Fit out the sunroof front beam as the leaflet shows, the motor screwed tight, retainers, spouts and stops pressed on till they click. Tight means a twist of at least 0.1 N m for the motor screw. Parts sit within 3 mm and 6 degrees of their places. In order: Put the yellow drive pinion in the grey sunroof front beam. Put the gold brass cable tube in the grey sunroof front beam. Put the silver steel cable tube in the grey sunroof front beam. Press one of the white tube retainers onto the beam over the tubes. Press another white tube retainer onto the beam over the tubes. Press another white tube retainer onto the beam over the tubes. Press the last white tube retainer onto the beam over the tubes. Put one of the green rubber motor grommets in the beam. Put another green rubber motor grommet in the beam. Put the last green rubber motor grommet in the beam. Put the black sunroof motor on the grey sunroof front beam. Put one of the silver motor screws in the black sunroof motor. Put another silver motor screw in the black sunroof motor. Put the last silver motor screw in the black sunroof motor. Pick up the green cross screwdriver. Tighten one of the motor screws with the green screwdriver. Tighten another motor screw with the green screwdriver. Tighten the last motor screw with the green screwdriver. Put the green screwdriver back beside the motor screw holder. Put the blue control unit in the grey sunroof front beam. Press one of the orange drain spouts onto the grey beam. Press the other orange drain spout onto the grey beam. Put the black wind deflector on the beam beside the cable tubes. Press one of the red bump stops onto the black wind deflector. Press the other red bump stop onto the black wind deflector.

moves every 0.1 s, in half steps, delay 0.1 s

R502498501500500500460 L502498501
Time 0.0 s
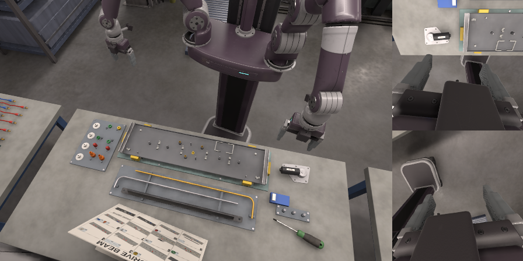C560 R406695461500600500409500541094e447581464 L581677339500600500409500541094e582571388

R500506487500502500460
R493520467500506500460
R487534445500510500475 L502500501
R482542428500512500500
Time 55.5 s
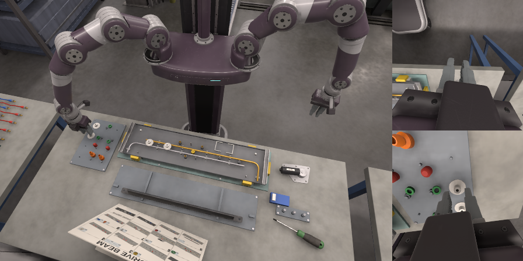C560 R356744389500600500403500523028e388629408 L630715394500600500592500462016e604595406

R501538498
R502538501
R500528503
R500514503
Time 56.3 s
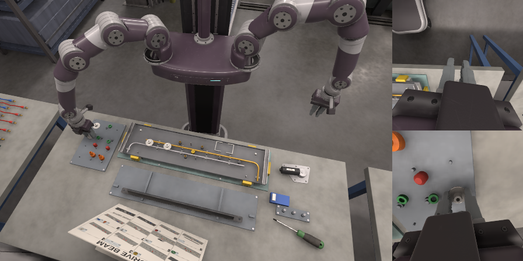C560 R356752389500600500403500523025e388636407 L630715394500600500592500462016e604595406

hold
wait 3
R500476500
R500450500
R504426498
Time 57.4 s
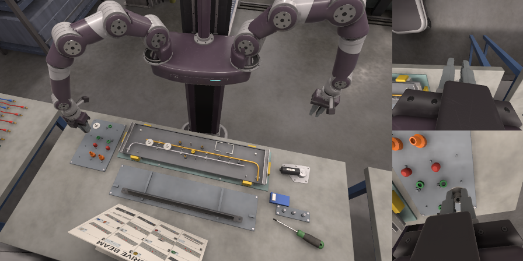C560 R360735388499600500403499523015e392618407 L630715394500600500592500462016e604595406

R599492473
R602498472
R602500475
R602500475
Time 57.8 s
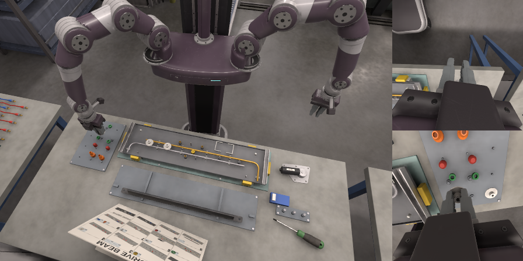C560 R381732382499600500403499523015e403611400 L630715394500600500592500462016e604595406

R601500474
R602500475
R602498475
R602498475
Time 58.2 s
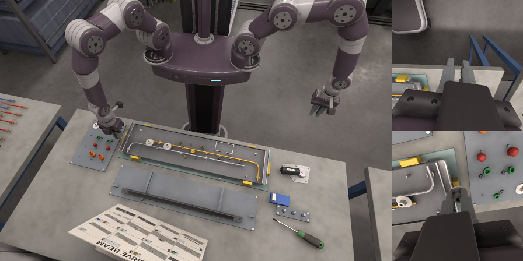C560 R404732376499600500403499523015e416608392 L630715394500600500592500462016e604595406

R601500477
R601500477
R603500478
R603500478e582502485 Le501500498
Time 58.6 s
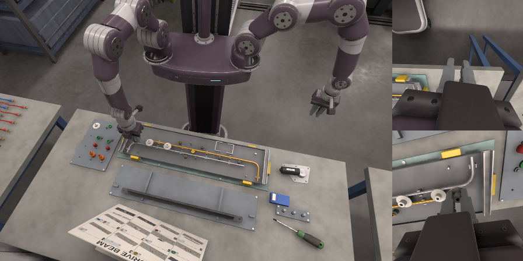C560 R426732371499600500403499523015e432607386 L630715394500600500592500462016e604595406

R603500478
R603500478
R601500477
R603500478
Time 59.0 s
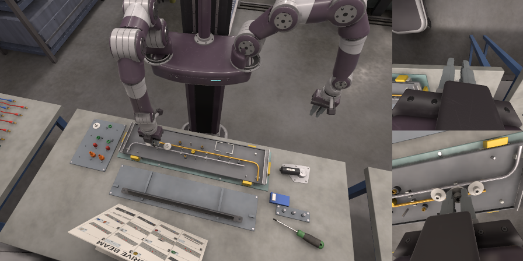C560 R449732366499600500403499523015e450607383 L630715394500600500592500462016e604595406

R601498480
R601498480
R603500481
R602500482
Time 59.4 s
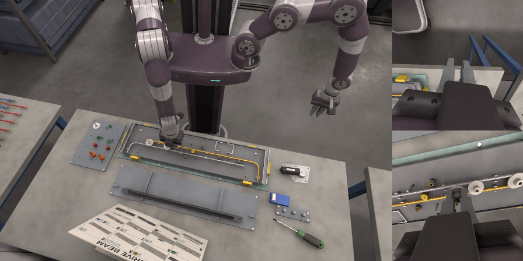C560 R472732361499600500403499523015e467608382 L630715394500600500592500462016e604595406

R602498482
R603498481
R603500481500500500500
R603500481
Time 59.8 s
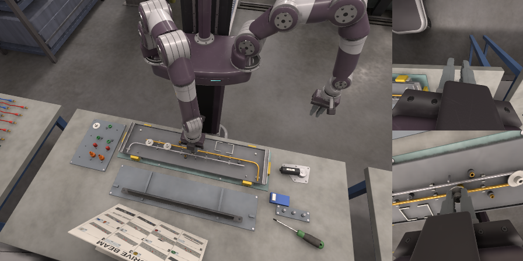C560 R494732357499600500403499523015e482611384 L630715394500600500592500462016e604595406

R599500483
R587502486
R570508488
R543516493
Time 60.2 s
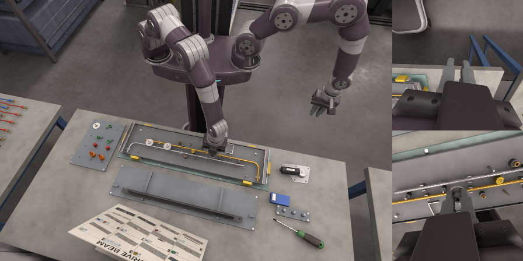C560 R516732354498600501403498523015e494618385 L630715394500600500592500462016e604595406

R517522498
R503514500
hold
hold
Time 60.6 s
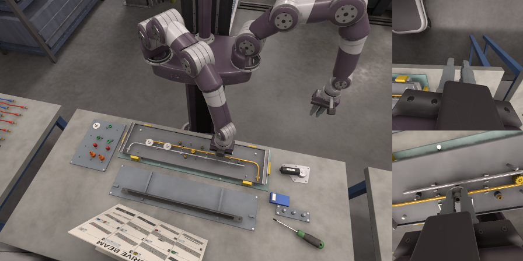C560 R522736352499600501403499523015e497623385 L630715394500600500592500462016e604595406

hold
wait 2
R498500503
hold
R498498503
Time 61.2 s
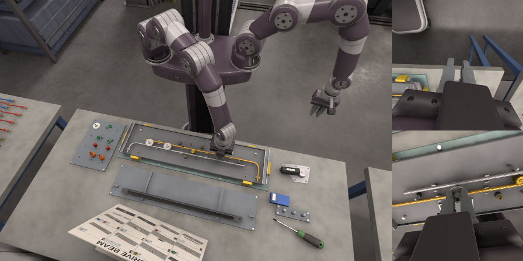C560 R522736352499600500403499523015e497623385 L630715394500600500592500462016e604595406

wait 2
R500502503
R500506503
R500508503
R500506503
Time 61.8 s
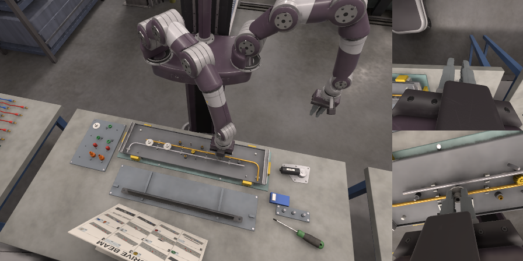C560 R522737353499600501403499523015e497624385 L630715394500600500592500462016e604595406

R499506502
R499506502
R499504502
hold
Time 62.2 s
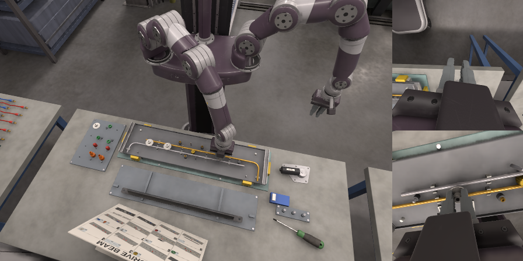C560 R522739353499600501403499523015e497625384 L630715394500600500592500462016e604595406

hold
hold
R498504503
R498510503
R499514502500502497500
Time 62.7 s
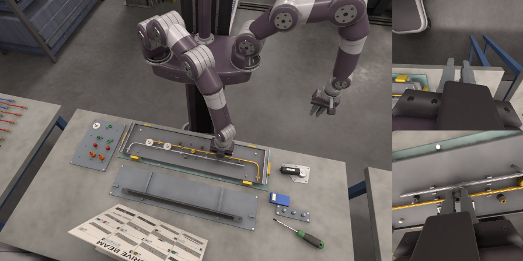C560 R522740353499600500403499523015e497626384 L630715394500600500592500462016e604595406

R500512503
R498514503500500500500
R498518503
R498512503
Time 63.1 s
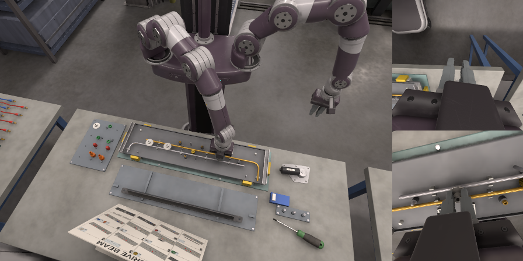C560 R522741353500600500403500524015e498627384 L630715394500600499592500462016e604595406

R500506503
R500500503
R500494503
hold
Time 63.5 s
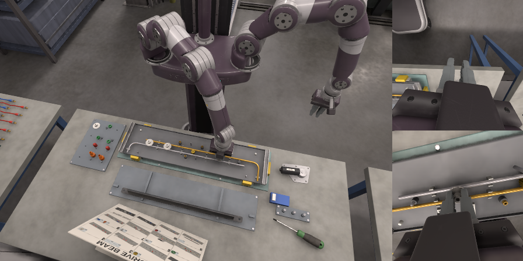C560 R522741353500600500403500524015e498627384 L630715394500600500592500462016e604595406

hold
R498498503
R498498503500500500500
hold
hold
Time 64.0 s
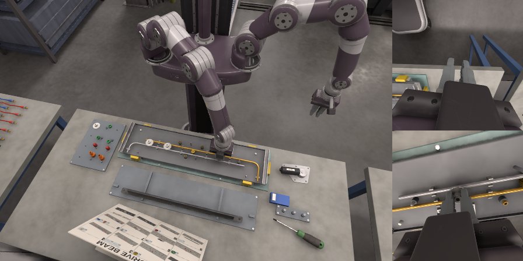C560 R522741353500600500403500524015e497627384 L630715394500600500592500462016e604595406

R498498503500500500510
R498498503500500500508
hold
R499498502
R499496502500500500505
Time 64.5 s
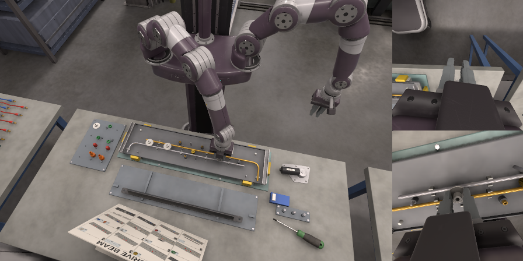C560 R522741353500600500403500524023e497627384 L630715394500600500592500462016e604595406

R490476503
R476452505
R447458510
R415478515
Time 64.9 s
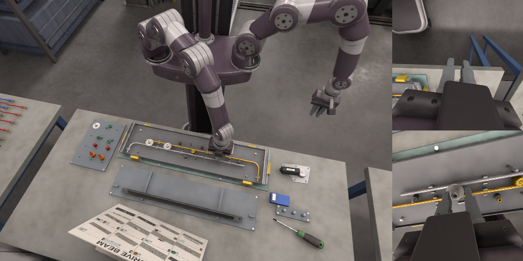C560 R520736353500600500403500524028e496622385 L630715394500600500592500462016e604595406

R395492518
R393496518502500501500
R393498518
R394500520
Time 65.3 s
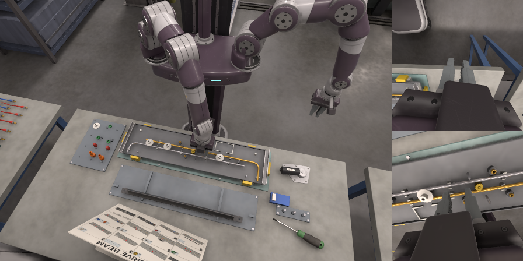C560 R499733356500600500403500524028e484614383 L630715394500600500592500462016e604595406

R395500522
R393498524
R393498524
R394500527
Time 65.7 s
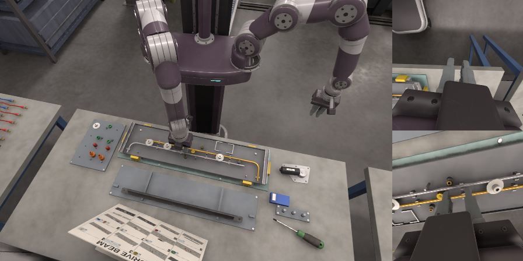C560 R476733360500600500403500524028e469610381 L630715394500600500592500462016e604595406

R394500527
R394498530
R397498529
R397500532
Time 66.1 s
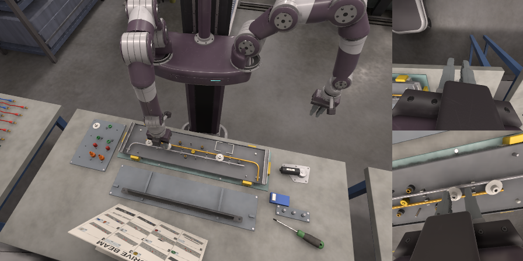C560 R453733365500600500403500524028e452608381 L630715394500600500592500462016e604595406

R398498535500500500500e417500522
R396498536
R396498536
R397500539
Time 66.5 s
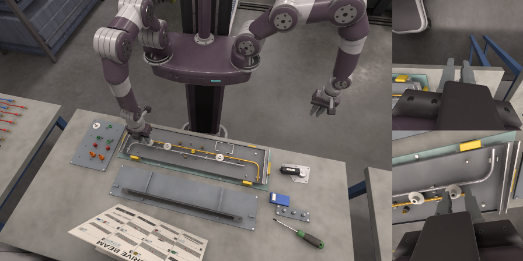C560 R431733372500600500403500524028e434608385 L630715394500600500592500462016e604595406

R398500540
R398498540
R397498545
R399498546
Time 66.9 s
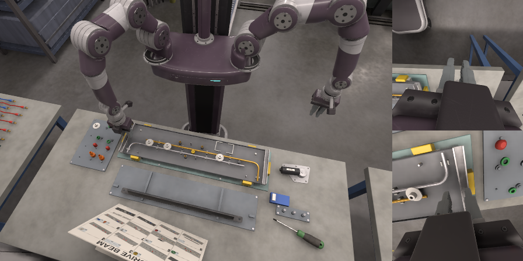C560 R408733380501600500403501524028e417608393 L630715394500600500592500462016e604595406

R402500549
R402500549
R401500550
R401500550
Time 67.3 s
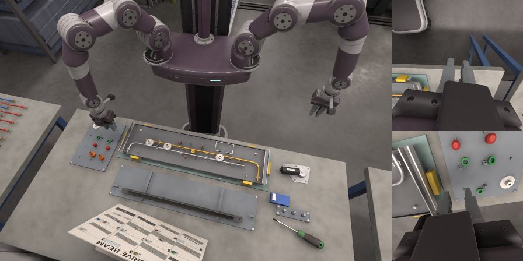C560 R387733390501600500403501524028e403610404 L630715394500600500592500462016e604595406

R405502551
R408508551
R426526541
R451544528
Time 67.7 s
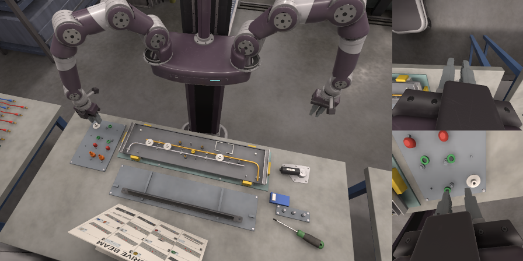C560 R366734401501600500403501524028e392614414 L630715394500600500592500462016e604595406

R473546515
R488538506
R497520500
R500506500
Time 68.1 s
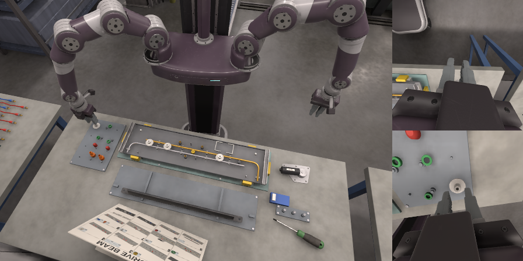C560 R359744405500600500403500524028e387624416 L630715394500600500592500462016e604595406

R502500501
hold
hold
hold
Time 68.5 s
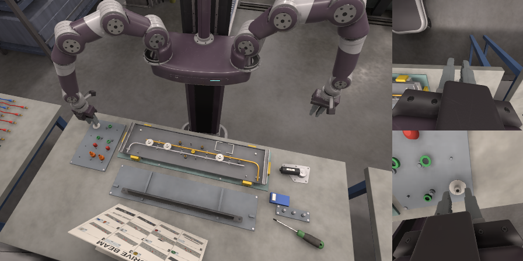C560 R359745404500600500403500524028e387625416 L630715394500600500592500462016e604595406

hold
R500500500
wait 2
R502518501
R502536501
R500536500
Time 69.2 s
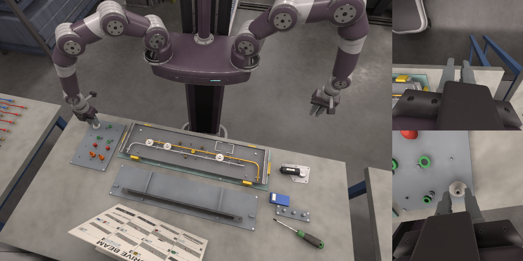C560 R359748404500600500403500524028e387626416 L630715394500600500592500462016e604595406

R500526500
R500514500
hold
hold
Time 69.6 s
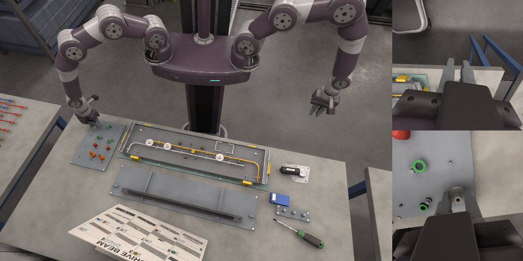C560 R359752404500600500403500524028e386632415 L630715394500600500592500462016e604595406

R502500501500500500472
hold
hold
hold
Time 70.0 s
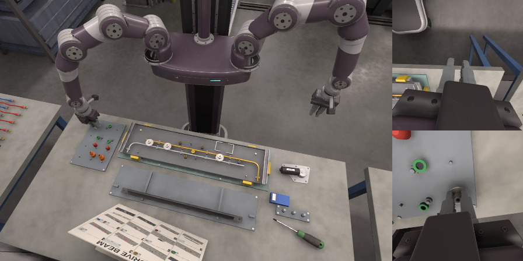C560 R359752404500600500403500524015e386632415 L630715394500600500592500462016e604595406

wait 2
R499478502
R500450500500498500500
R504424498
R514412495
